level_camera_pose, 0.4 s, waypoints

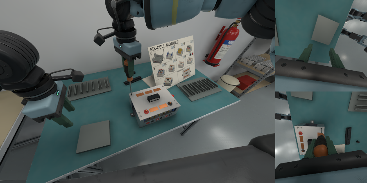R -39 227 330, 0 100 -2, -59 1 81, 29. L -232 284 153, 0 100 -1, 35 -1 -94, 52. Base. Head -9 47. Camera 477, 0 73 68, 100 0 0
R490557333500600498441501581029 L442571288500600499535499406052 B500500500 E500500

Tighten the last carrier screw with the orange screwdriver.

R491555332500600498409501540000
